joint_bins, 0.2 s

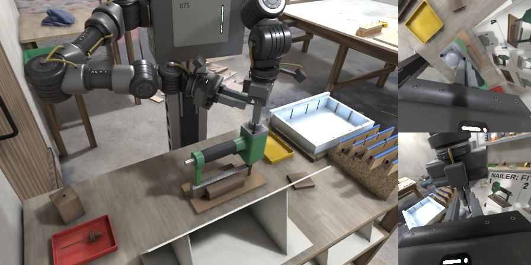R joints 75 42 -90 127 -1 -33 -102, 540 -19 309, 59 79 -17, 80 -60 0, 24. L joints 123 -7 -130 79 -51 40 -131, 566 15 266, 0 0 -100, 77 -64 0, 3. Torso joints 756. Base. Camera 1093 -322 687, -75 25 -61, 31 95 1

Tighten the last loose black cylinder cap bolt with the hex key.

126 136 128 136 129 128 126 55 128 128 128 128 128 128 128 0 128 128 128 128
